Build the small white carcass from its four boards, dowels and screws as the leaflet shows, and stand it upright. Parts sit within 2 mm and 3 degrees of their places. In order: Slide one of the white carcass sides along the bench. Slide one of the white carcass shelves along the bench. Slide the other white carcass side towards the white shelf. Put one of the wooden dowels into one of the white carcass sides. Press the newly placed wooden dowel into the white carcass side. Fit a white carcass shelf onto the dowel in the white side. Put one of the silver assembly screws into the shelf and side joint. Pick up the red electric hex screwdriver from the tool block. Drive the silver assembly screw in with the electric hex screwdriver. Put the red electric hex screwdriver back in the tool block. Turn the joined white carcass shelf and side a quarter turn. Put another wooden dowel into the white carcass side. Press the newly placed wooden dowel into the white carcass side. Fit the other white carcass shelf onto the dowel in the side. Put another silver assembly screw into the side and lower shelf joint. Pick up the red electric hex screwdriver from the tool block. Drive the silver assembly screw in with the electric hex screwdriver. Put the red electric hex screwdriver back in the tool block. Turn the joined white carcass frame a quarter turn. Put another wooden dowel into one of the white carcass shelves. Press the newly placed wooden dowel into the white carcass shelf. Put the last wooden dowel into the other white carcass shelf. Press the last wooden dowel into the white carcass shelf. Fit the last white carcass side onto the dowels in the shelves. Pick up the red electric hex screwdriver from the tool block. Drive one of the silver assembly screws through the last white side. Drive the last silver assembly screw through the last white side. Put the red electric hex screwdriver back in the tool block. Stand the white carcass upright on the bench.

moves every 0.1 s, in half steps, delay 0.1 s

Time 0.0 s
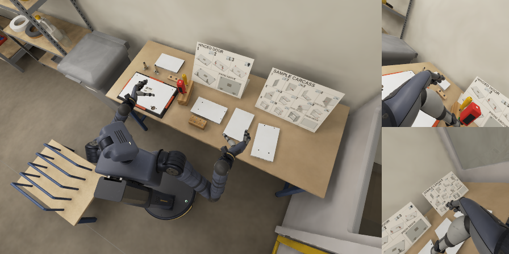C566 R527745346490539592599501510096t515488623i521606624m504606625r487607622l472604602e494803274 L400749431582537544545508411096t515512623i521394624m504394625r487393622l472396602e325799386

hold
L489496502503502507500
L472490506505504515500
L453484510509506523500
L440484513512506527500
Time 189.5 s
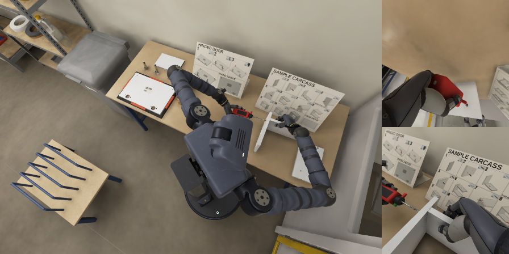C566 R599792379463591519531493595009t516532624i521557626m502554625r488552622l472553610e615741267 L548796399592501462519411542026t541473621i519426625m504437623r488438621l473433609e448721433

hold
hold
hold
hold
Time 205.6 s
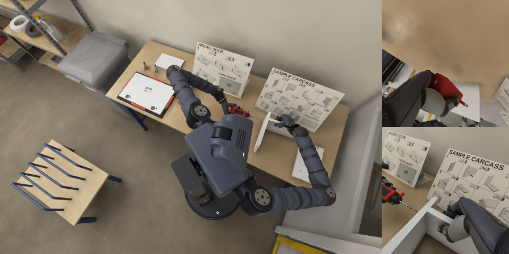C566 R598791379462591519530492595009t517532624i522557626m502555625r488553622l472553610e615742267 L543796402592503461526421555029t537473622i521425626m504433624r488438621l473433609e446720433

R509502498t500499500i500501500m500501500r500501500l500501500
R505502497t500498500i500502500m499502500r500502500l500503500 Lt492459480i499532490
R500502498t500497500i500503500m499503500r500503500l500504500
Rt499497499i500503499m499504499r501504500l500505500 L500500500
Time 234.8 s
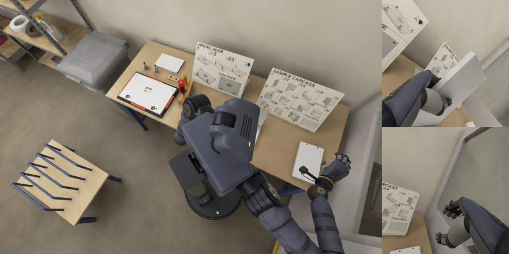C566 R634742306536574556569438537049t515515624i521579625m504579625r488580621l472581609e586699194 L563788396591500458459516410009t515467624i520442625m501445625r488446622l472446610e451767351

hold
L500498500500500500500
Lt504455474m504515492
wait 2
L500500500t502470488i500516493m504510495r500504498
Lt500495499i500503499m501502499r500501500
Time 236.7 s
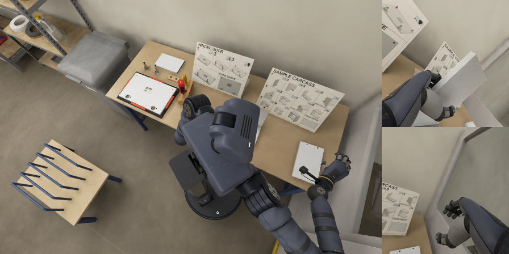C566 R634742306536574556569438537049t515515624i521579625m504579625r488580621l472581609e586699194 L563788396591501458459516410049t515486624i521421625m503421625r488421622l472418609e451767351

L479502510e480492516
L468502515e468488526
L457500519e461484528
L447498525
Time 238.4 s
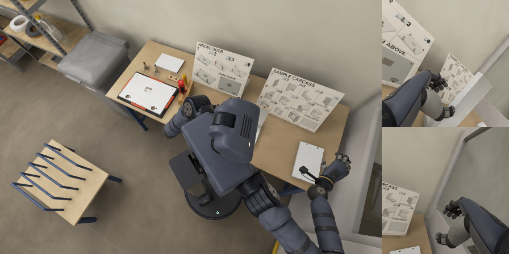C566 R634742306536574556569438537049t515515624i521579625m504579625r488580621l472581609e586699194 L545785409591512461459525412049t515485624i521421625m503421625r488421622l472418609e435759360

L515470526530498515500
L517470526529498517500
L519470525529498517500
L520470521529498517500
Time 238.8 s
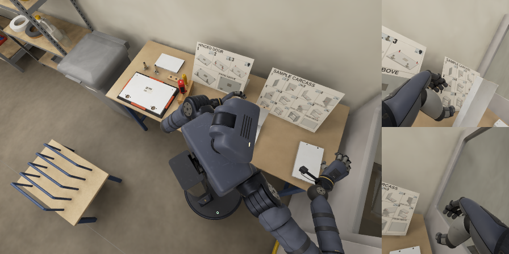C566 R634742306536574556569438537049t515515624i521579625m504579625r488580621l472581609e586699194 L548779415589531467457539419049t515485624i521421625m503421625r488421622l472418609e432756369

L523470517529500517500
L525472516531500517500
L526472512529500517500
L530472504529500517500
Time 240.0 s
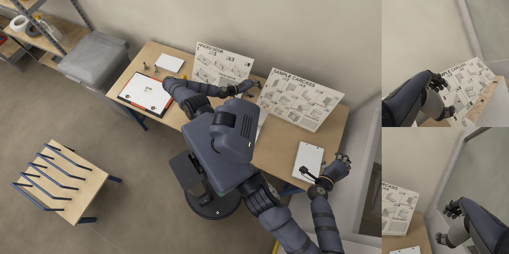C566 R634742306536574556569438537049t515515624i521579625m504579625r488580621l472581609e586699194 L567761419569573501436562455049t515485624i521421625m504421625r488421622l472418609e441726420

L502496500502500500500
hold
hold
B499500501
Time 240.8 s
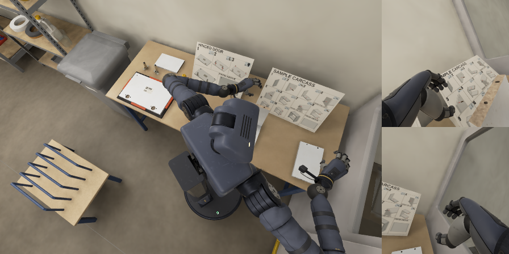C566 R633742309535574557568438539049t515515624i521579625m504579625r488580621l472581609e587699196 L565759421567574506435562456049t515485624i521421625m504421625r488421622l472418609e438724420

B481499548
R498498502 B477499555
L498498500 B475499562
B473498569
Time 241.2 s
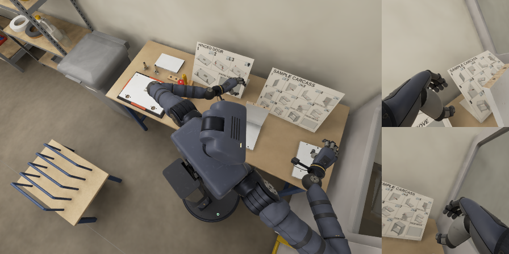C566 R624742325526574562562438548049t515515624i521579625m504579625r488580621l472581609e594699205 L540759425565574515442562447049t515485624i521421625m503421625r488421622l472418609e415724407

L498500500 B471498574
B469498576
R498498500 B468498577
B469498578
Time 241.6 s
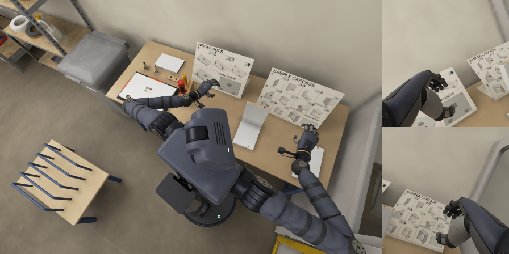C566 R604742345512574566550438561049t515515624i521579625m504579625r488580621l472581609e603700223 L500759425561574529455562436049t515485624i521421625m504421625r488421622l472418609e383723379

R500500498 B469498577
B470498574
B472498569
B475498564
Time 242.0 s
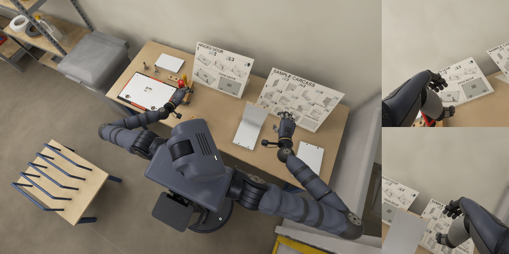C566 R580742362496574567534438571049t515515624i521579625m504579625r488580621l472581609e607700242 L460759414552574542471562427049t515485624i521421625m503421625r488421622l472418609e356723342

B477498557
B480499549
B483499539
R504500499 L504500501 B487499531
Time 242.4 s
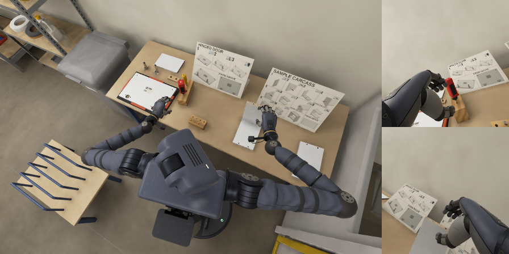C566 R559742370484574565521438576049t515515624i521579625m504579625r488580621l472581609e607700258 L431759400544574551485562423049t515485624i521421625m503421625r488421622l472418609e343723311

B492499521
B496499510
R502502502 L503500505
hold
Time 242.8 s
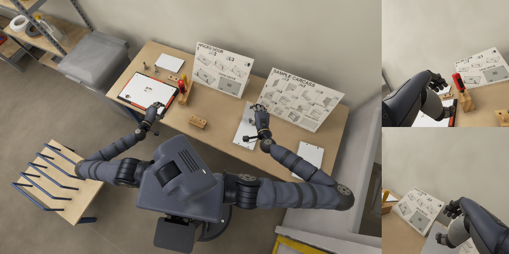C566 R551741372480574564516438577049t515515624i521579625m504579625r488580621l472581609e606699263 L422759393540574554490562422049t515485624i521421625m504421625r488421622l472418609e339724299

hold
hold
B500500500
Rt500499501i500502501m500499500
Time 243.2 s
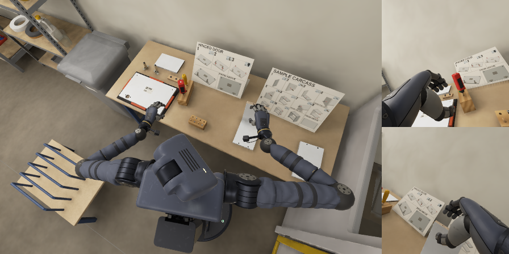C566 R551742372480574564516438577049t515515624i521579625m504579625r488580621l472581609e606699263 L422759394540574554490562422049t515485624i521421625m503421625r488421622l472418609e339724299

Rt500493501i498509502m500487495r500492498l501498500
Rt500483501i496518501m501474479r500477488l503483497
Rt500478499i495521498m502470462r502462465l507461480
Rt500481498i496516497m502480460r502471456l506463463
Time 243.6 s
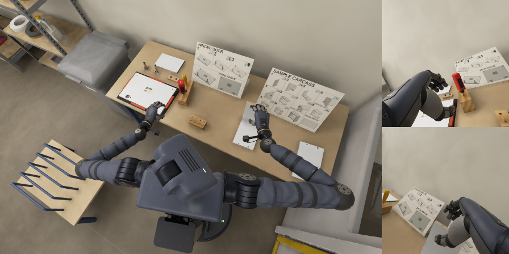C566 R551742372480574564516438577055t515507625i519590627m504564617r488569617l473575609e606699263 L422759394540574554490562422049t515485624i521421625m503421625r488421622l472418609e339724299

Rm501491473r502486465l505479458
Rl502495475
Rm500499496l500500490
Rt500502500i500499500m500500498r500501494l500501495
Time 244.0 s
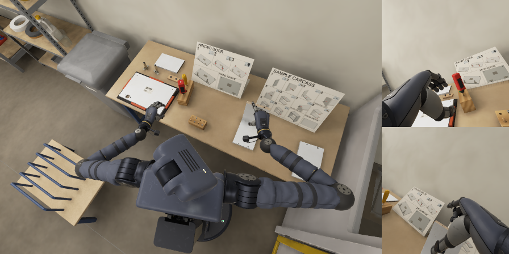C566 R551742372480574564516438577071t515489623i515606624m506543576r490539572l479538565e606699263 L422759394540574554490562422049t515485624i521421625m504421625r488421622l472418609e339724299

R483506504498500500500t500513501i500491501r500501495
R454516512497498497500t500516501i500487501
R430526519495496497500t500514501i500484501
R417536523491494494500t500513500i500486500
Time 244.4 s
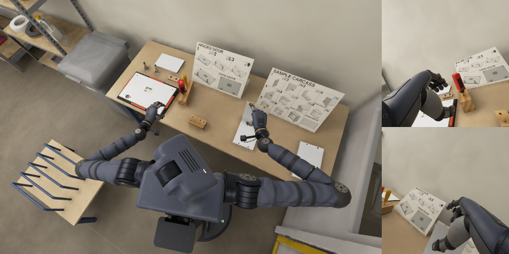C566 R546743373480575563515439578055t515500624i515596625m506543574r490540566l479539560e606704266 L422759393540574554490562422049t515485624i521421625m504421625r488421622l472418609e339724299

R410542525489492494500t500513500i500487500
R409544525487492493500t500513500i500487500e464572580
R409546523484492490500t500511500i500488500e457562585
R413548524482490490500t500509500i500488500e451554583
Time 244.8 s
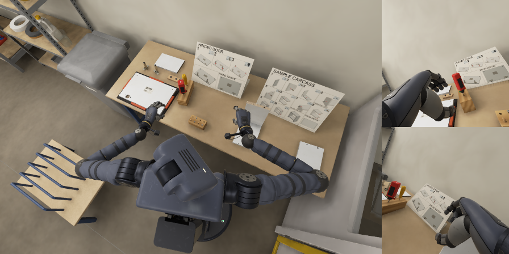C566 R527752378480581556508445583031t515516624i515579625m506543574r490540566l479539560e599722282 L422759394540574554490562422049t515485624i521421625m504421625r488421622l472418609e339724299

R413552524480488489500t500509500i500490500e447546583
R413554524480488489500t500504500i499496500e441538583
R415554524478488489500t500503500i499497500
R417556525476488487500t500502499i500498499
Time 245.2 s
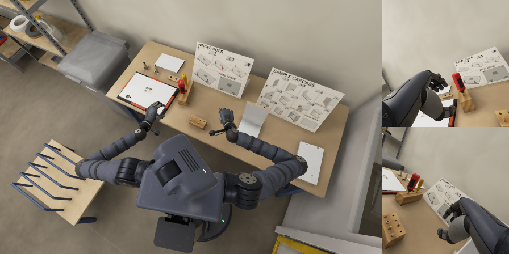C566 R508764383483590541496458590014t515526625i515566625m506543574r490540566l479539560e587732300 L422759394540574554490562422049t515485624i521421625m504421625r488421622l472418609e339724299

R417558525474488486500t500506498i501493498m500500498r500500498l500500498
R419562525472486486500t500502500i500498500m500501500r500500499l500500499e424508575
R423564524472486486500t500504500i500496500m500500499r500500499l500500499e423502571
R425566523472486486500t500504499i500497499m500500497r500500497l501500497e419502562
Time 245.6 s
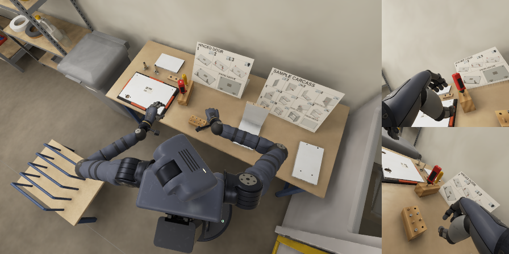C566 R489778387490597521484477596008t515530623i516562624m506543573r490540565l479539559e571737317 L422759394540574554490562422049t515485624i521421625m504421625r488421622l472418609e339724299

R434564520476488489500t500499500i500501500m500500501r500500501l500500501e424504549
R449554517482490490500i499504501
R467546509487492493500l500500502
R487536505t500498501
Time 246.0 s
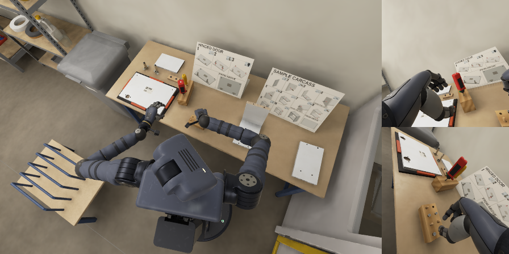C566 R475792391499600502473497596008t515531624i516563625m506544573r490540565l479539559e554737328 L422759394540574554490562422049t515485624i521421625m504421625r488421622l472418609e339724299

R498524500
R500510498
hold
hold
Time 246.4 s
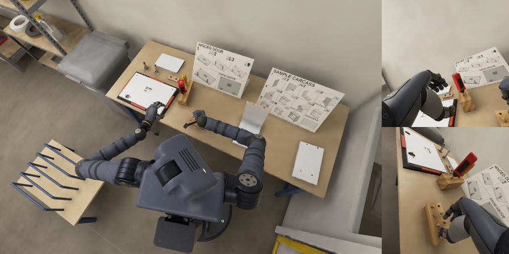C566 R473798392500600500472500596010t515529624i515564625m506544574r490540566l479539559e551739329 L422759394540574554490562422049t515485624i521421625m504421625r488421622l472418609e339724299

R500502500
R500514500498500500500
R500524500
R500522500
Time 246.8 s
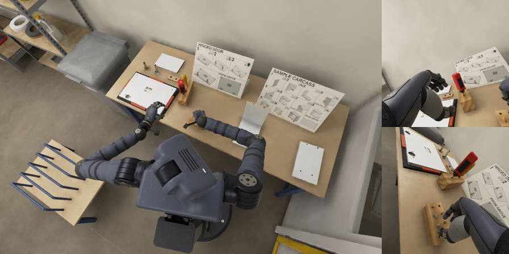C566 R473799392500600500472500596010t515529625i515564625m506544574r490540566l479539559e550739328 L422759394540574554490562422049t515485624i521421625m503421625r488421622l472418609e339724299

R500516500
R500514500
R500512500
R500510500
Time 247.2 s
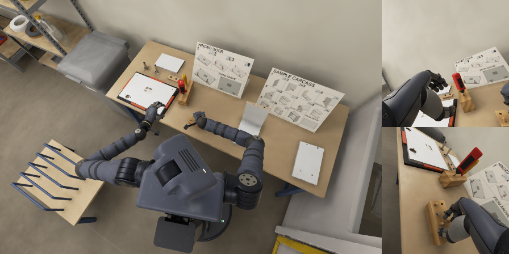C566 R473803392500600499472501596010t515529625i515564625m506544574r490540566l479539559e549741328 L422759394540574554490562422049t515485624i521421625m504421625r488421622l472418609e339724299

R500510500
hold
hold
Rt500505500i500497500
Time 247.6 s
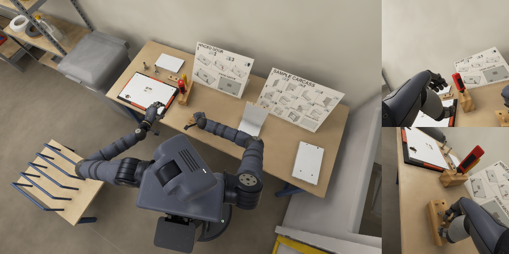C566 R473805392500600500472500596010t515529625i515564625m506544574r490540566l479539559e549742327 L422759394540574554490562422049t515485624i521421625m504421625r488421622l472418609e339724299

Rt500506500i501496500
Rt500506500
Rt500506500i501495500
Rt500506499i500496500
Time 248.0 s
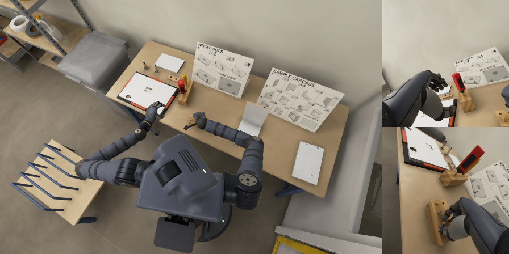C566 R473805391500600500472500596004t515533625i516561625m506544574r490540566l479539559e549742327 L422759394540574554490562422049t515485624i521421625m504421625r488421622l472418609e339724299

Rt500507499i500496500
Rt500507499i500495500
hold
Rt501503499i501498499
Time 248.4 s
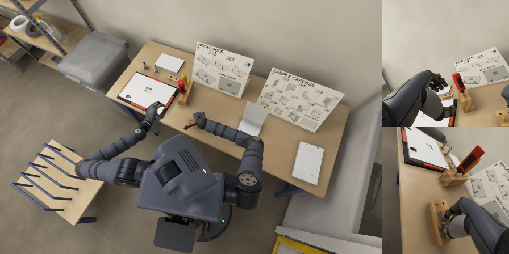C566 R473805392500600500472500596000t515537625i516556626m506544574r490540566l479539559e549742327 L422759394540574554490562422049t515485624i521421625m504421625r488421622l472418609e339724299

Rt501507497i501494497m500500497r500500498l500501498
Rr500500497l501500497
Rt501509497i501493498m500500497r500500497l501500497
Rt501508498m500500497r500500497l501500498
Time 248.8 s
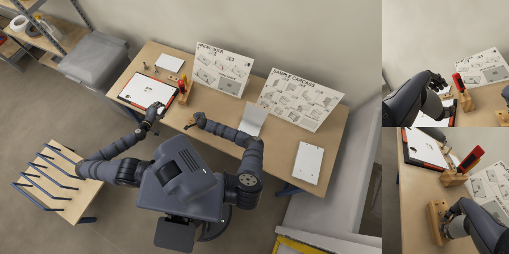C566 R473805392500600500472501596000t515538624i516555625m506544571r490540563l479539557e549742327 L422759394540574554490562422049t515485624i521421625m504421625r488421622l472418609e339724299

Rm500500497r500500497l500500498
Rm500500497r500500497l500500498
R502500500
R502492500m500500497r500501498l500501498
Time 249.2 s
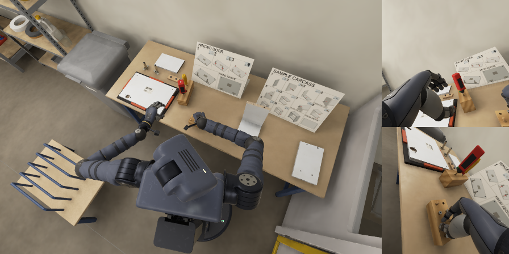C566 R473805392500600500472500596000t515539624i517555625m506544568r490540560l479539554e549742327 L422759394540574554490562422049t515485624i521421625m503421625r488421622l472418609e339724299

R502480500t501506498i501495498
R502464500t500502500i500499500r499502499e510482510
R505458497t500501500m500500501r499501500l500500501e514480509
R523458487502506500500t499500501i499500501m500500509r500499508l500499507e531486497
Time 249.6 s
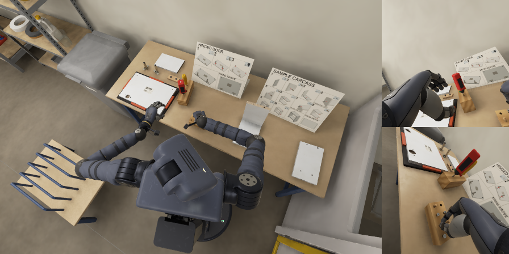C566 R474799392500600500472500596000t515541624i517553625m506544566r490541558l479540553e550740328 L422759394540574554490562422049t515485624i521421625m504421625r488421622l472418609e339724299

R535466481502508500500t500501500
R523484489t501506498i501495498m500500504r500500504l501499503
Rt501509497i501492497m500500497r500500497l501500497
Rm500500497r500500497l501500497
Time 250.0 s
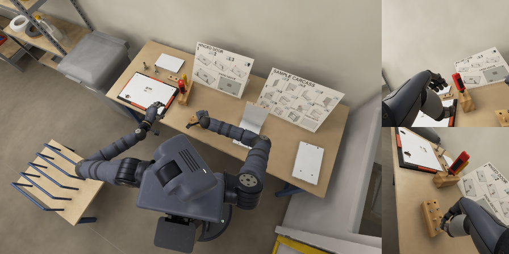C566 R479794389500600501475499597000t515542624i517553625m506544573r490540565l479539559e556738327 L422759394540574554490562422049t515485624i521421625m504421625r488421622l472418609e339724299

Rt500504499i500496499m500500497r500500498
R497504503500498500500t500501499i500498499m500500499
R494508507500496500500t500494500i499505500m500500502r500500501l500500502
R490512508500496500500t500488500i499511500m500500504r500500502l500500503
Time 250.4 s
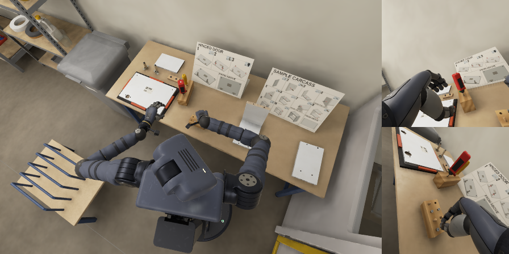C566 R478795390500600501474499597000t515541624i516553625m506544570r490540562l479539556e556738327 L422759394540574554490562422049t515485624i521421625m504421625r488421622l472418609e339724299

R488512510500494500500i499511500m500499503r500500502
R488514510498494500500m500500502r500500502l500500502
R489512512500494500500t500497500r500500502
R494508507500496500500
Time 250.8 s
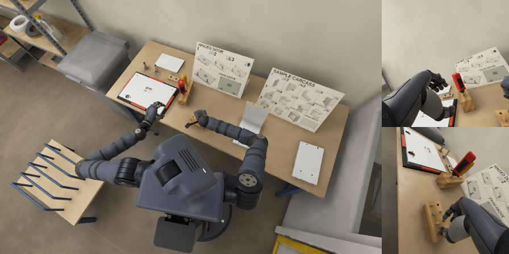C566 R475798392500600500470500595009t515530624i516564625m506543574r490540565l479539559e553738328 L422759394540574554490562422049t515485624i521421625m504421625r488421622l472418609e339724299

R498502502
hold
hold
hold
R500512500
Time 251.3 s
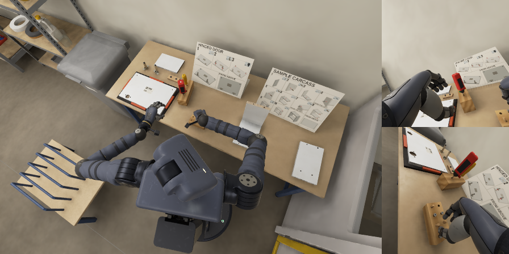C566 R475798392500600500469500595010t515529624i515564625m506544574r490540566l479539560e552738329 L422759394540574554490562422049t515485624i521421625m504421625r488421622l472418609e339724299

R498524500
R498524500
R500516502
R500512500
